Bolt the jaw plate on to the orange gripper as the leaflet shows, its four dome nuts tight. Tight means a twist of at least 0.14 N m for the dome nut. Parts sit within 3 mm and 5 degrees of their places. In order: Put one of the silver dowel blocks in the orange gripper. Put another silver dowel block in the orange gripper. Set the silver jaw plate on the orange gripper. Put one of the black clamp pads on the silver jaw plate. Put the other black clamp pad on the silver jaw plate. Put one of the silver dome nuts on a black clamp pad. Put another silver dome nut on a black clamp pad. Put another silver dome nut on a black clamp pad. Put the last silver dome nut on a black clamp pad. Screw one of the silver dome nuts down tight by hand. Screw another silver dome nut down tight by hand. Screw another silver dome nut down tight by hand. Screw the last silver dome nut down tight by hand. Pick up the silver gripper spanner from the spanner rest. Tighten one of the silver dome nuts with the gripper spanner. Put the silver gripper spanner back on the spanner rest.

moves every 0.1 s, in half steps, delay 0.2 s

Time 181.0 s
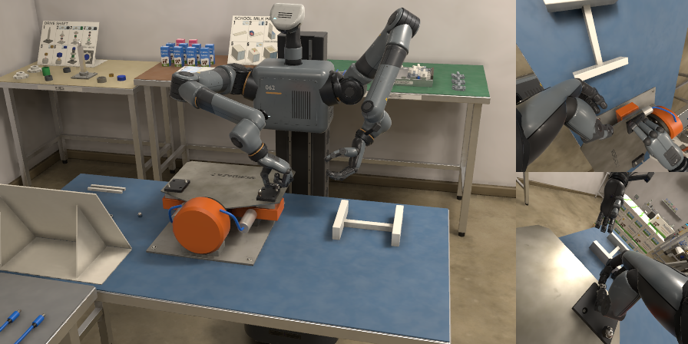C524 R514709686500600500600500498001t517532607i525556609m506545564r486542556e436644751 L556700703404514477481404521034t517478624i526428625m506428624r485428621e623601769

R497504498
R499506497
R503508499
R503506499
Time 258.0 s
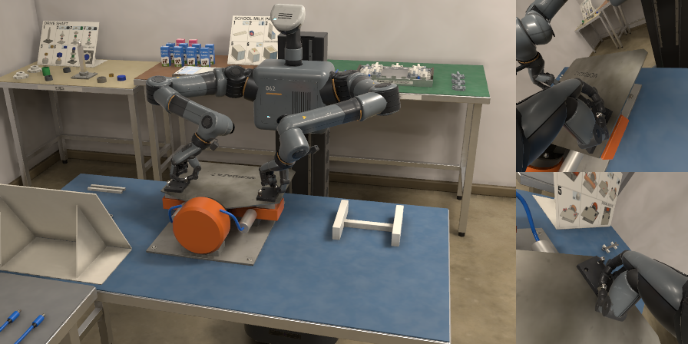C524 R436712708499600500401499489001t516532607i525555608m506544563r487542557e408657785 L511714688500600500566501425001t516467607i525445608m506455563r487458557e598647710

Lt503493497i499508496r500499500
Lt503494498i499506497
Rt504510496r500501500 Li499507496
Lt503496499i500505498
R497496501t503507497i500495497 Lt502498499i500503498
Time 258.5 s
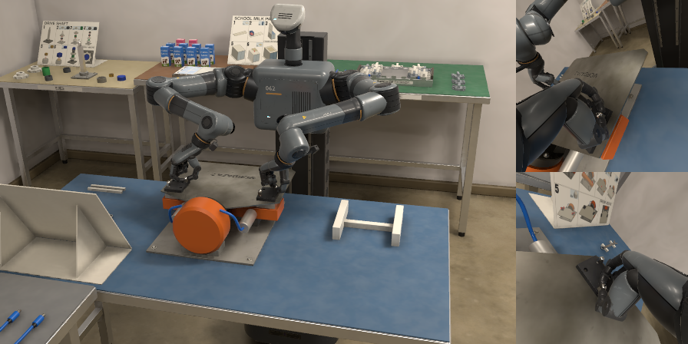C524 R436712708499600500401499490001t516532607i525555608m506544563r487542557e409657785 L511714688500600500566500425001t517467607i525445608m506455563r486457557e598647710

R498494499t500502499i500498499r500499500 L500496500t500499500i500501500
R498490499498500499500t499500500i500501500 L500492500t499500500i500500499
Rt499499500 Lt500501500i500499500
R499494502500492500500t500499499i500502499 L498494499500490500500t500502499i500499499e505488503
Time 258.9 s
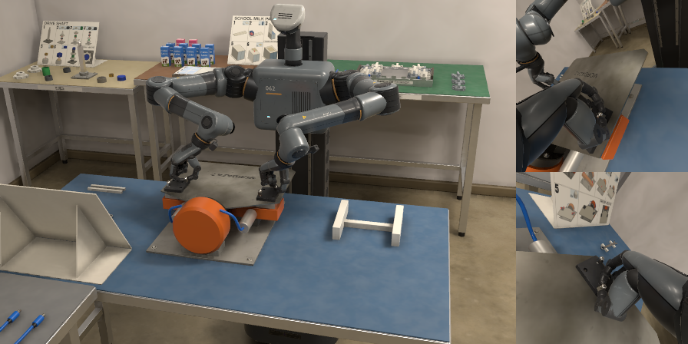C524 R436711708499600500401499490002t517531608i525555609m506544563r486543557e409657785 L511714688500600500566500424003t517468607i525444609m506455563r486457557e598647710

R498500499501462498500t500498499i500503500 L499498497500450500500t500503499i500498499e536474515
R499502497502436497500t501496500i501507500m500500502r500500502 L499500497500412500500t500504500i500494500m500501502r500501502
R500502500501428498500m500500506r500499505 L503500499500402500500t501502500i501493500m500500506r500501505
R500500500499432497500t502498500m500498507r500499505 L504498500499408502500t501499500m500500506r500501505e546442535
